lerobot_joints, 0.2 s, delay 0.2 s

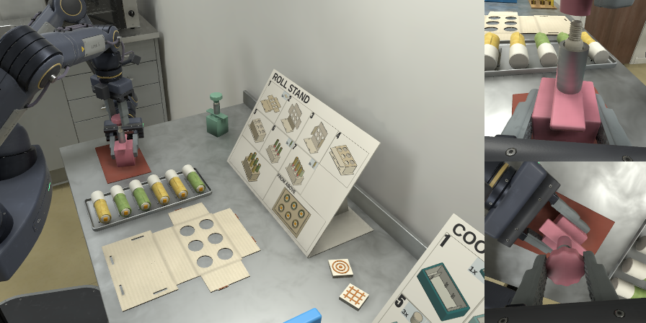R joints -27 51 36 81 -40 77 -154, 390 129 1030, 1 0 -100, 72 -69 1, 37. L joints 30 45 6 112 50 64 25, 388 117 922, -1 -97 -26, -100 0 0, 51. Torso joints 530. Base. Camera 537 -944 1610, 15 80 -58, 98 -19 -1
{"right_j1.pos": -27.1, "right_j2.pos": 50.8, "right_j3.pos": 35.5, "right_j4.pos": 81.1, "right_j5.pos": -39.6, "right_j6.pos": 77.1, "right_j7.pos": -153.8, "right_grip.pos": 33, "left_j1.pos": 30.1, "left_j2.pos": 45.5, "left_j3.pos": 5.8, "left_j4.pos": 111.6, "left_j5.pos": 49.9, "left_j6.pos": 64.2, "left_j7.pos": 25.2, "left_grip.pos": 46, "t1.pos": 530.2, "forward.pos": 0.0, "left.pos": 0.0, "turn_left.pos": 0.0}

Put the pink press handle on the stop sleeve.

{"right_j1.pos": -26.8, "right_j2.pos": 50.7, "right_j3.pos": 35.7, "right_j4.pos": 81.5, "right_j5.pos": -39.1, "right_j6.pos": 77.0, "right_j7.pos": -153.7, "right_grip.pos": 32, "left_j1.pos": 30.1, "left_j2.pos": 45.4, "left_j3.pos": 5.8, "left_j4.pos": 111.6, "left_j5.pos": 49.9, "left_j6.pos": 64.2, "left_j7.pos": 25.2, "left_grip.pos": 37, "t1.pos": 530.2, "forward.pos": 0.0, "left.pos": 0.1, "turn_left.pos": 0.0}
